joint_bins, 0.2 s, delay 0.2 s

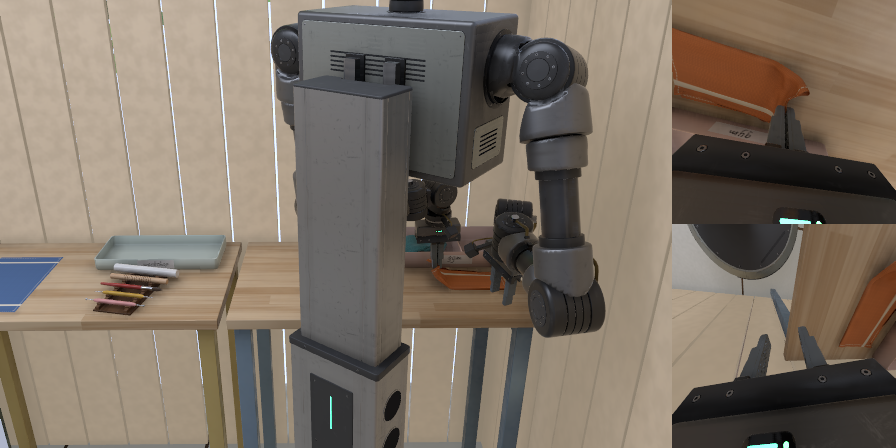R joints -15 19 -41 125 22 -92 55, 264 -153 888, 15 9 -98, 52 84 15, 40. L joints 2 2 -39 99 12 -96 67, 372 70 852, 7 -1 -100, -63 78 -5, 2. Torso joints 934. Base. Camera -948 -600 1600, 73 55 -40, 60 -80 0

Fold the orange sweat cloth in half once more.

128 127 129 128 129 128 126 92 145 126 108 126 131 126 145 0 128 128 128 128
